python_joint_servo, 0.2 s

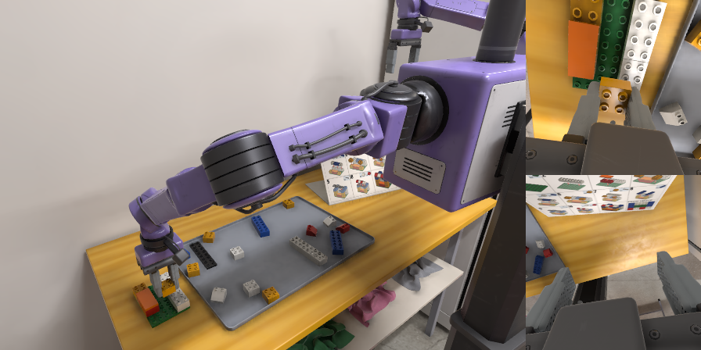R joints 127 54 75 93 65 131 172, 495 -278 474, 0 0 -100, 0 -100 0, 94. L joints 96 101 52 88 -71 -68 15, 309 624 71, 0 0 -100, 15 -99 0, 31. Torso joints 844. Base. Camera -330 700 640, 80 -42 -43, -47 -88 -2
right.servo_j([2.213, 0.936, 1.316, 1.630, 1.128, 2.290, 3.002])
right.gripper.move(0.094)
left.servo_j([1.679, 1.764, 0.903, 1.540, -1.248, -1.189, 0.262])
left.gripper.move(0.031)
torso.move(0.844)
base.move(0.000, 0.000, 0.000)

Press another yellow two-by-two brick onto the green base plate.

right.servo_j([2.212, 0.935, 1.315, 1.627, 1.128, 2.289, 3.000])
left.servo_j([1.680, 1.749, 0.837, 1.406, -1.174, -1.116, 0.107])
left.gripper.move(0.000)
